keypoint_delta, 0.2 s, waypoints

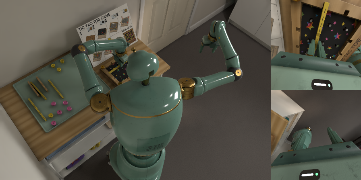R 538 1183 1056, 0 100 0, 100 0 6, 75. L -34 1331 1031, 0 100 -1, 68 -1 -73, 9. Base. Camera 1386, 5 85 53, 100 -5 0

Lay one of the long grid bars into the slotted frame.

R500500500 L500502500497500503503500496 B500500500
